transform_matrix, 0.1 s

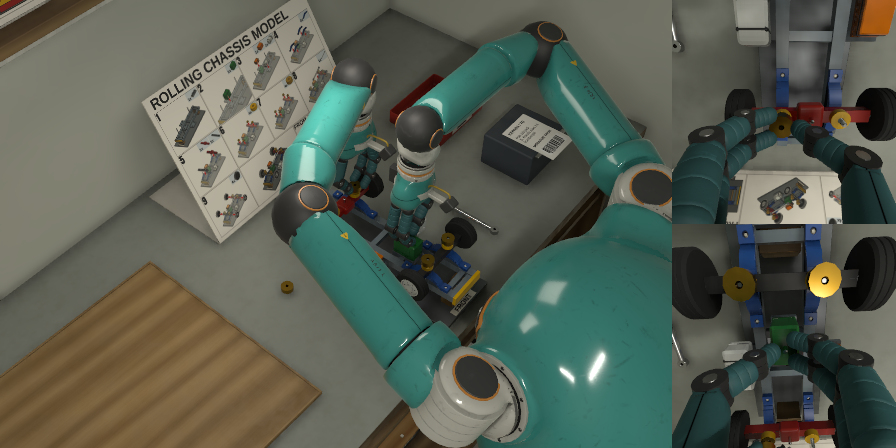R 390 -53 110, 1 2 -100, -8 100 2, 5, tips 0 -12 145, 12 10 146, -12 11 147. L 533 -68 120, 0 0 -100, -3 100 0, 12, tips 0 15 145, 12 -14 146, -12 -14 146. Base. Camera -257 808 1315, 46 -49 -74, -73 -68 -1
right matrix: -0.997 -0.081 0.005 0.390 -0.081 0.997 0.016 -0.053 -0.007 0.015 -1.000 0.110; gripper: 0.005; thumb: 0.000 -0.012 0.145; index: 0.012 0.010 0.146; middle: -0.012 0.011 0.147
left matrix: -0.999 -0.032 -0.002 0.533 -0.032 0.999 -0.003 -0.068 0.002 -0.003 -1.000 0.120; gripper: 0.012; thumb: 0.000 0.015 0.145; index: 0.012 -0.014 0.146; middle: -0.012 -0.014 0.146
base: 0.000 0.000 0.000

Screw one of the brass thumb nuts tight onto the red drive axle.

right matrix: -0.997 -0.080 -0.002 0.390 -0.080 0.997 0.004 -0.054 0.001 0.004 -1.000 0.100; gripper: 0.015; index: 0.012 0.024 0.151; middle: -0.012 0.017 0.150
left matrix: -0.939 0.343 -0.004 0.535 0.343 0.939 -0.001 -0.068 0.003 -0.002 -1.000 0.119; gripper: 0.001; thumb: 0.000 -0.006 0.135; index: 0.012 0.005 0.138; middle: -0.012 0.002 0.139
